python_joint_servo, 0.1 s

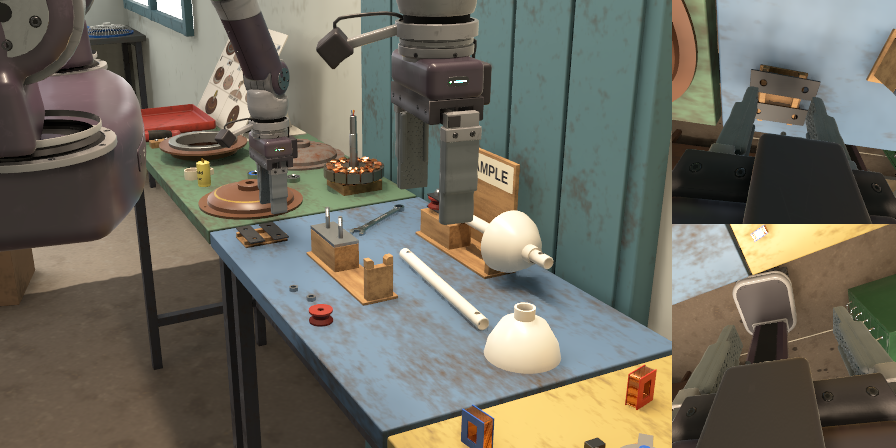R joints 1 17 19 113 0 31 0, 397 -191 1134, 0 0 -100, 0 -100 0, 94. L joints 47 71 20 58 0 31 -39, 387 539 889, 0 0 -100, 15 -99 0, 50. Torso joints 889. Camera 125 -855 1368, 25 90 -35, 96 -27 -2
right.servo_j([0.010, 0.294, 0.334, 1.979, -0.002, 0.535, -0.008])
right.gripper.move(0.094)
left.servo_j([0.821, 1.236, 0.349, 1.014, 0.005, 0.541, -0.678])
left.gripper.move(0.050)
torso.move(0.889)

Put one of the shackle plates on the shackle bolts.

left.servo_j([0.820, 1.240, 0.346, 1.010, 0.005, 0.545, -0.677])
left.gripper.move(0.090)
